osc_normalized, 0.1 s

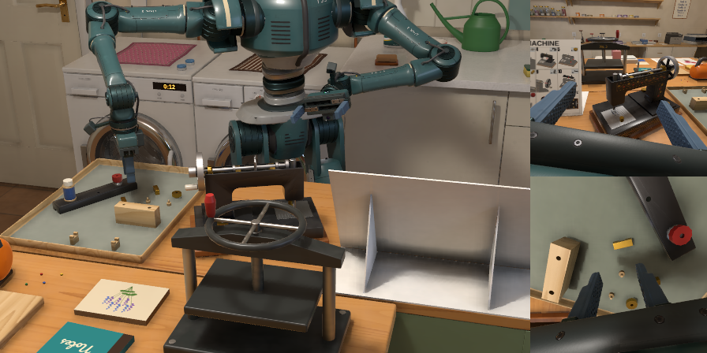R 290 -541 95, 0 0 -100, -100 0 0, 46. L 414 -72 229, 76 -64 -6, -64 -74 -21, 110. Base. Camera 2088 -742 888, -87 27 -42, 31 95 -3

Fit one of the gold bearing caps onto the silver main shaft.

[-0.022, -0.035, -0.071, 0.001, 0.000, 0.007, 0.16, 0.000, 0.000, 0.000, 0.000, 0.000, 0.000, -0.99, 0.000, 0.000, 0.000]
